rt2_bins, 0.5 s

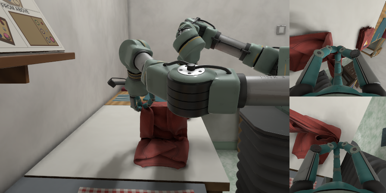R 407 -129 161, 2 -44 -90, -100 3 -4, 1, tips 0 -11 145, 6 3 147, -8 1 146. L 567 -132 160, 3 -59 -81, 53 -68 51, 2, tips 0 5 147, 6 -7 147, -11 -6 144. Base. Camera 441 736 368, 12 -97 -20, -99 -12 -2

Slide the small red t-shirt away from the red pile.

0 128 153 106 104 127 128 213 128 128 128 128 128 128 128 128 128 129 150 108 113 126 128 215 128 128 128 128 128 128 128 128 128 128 128 128
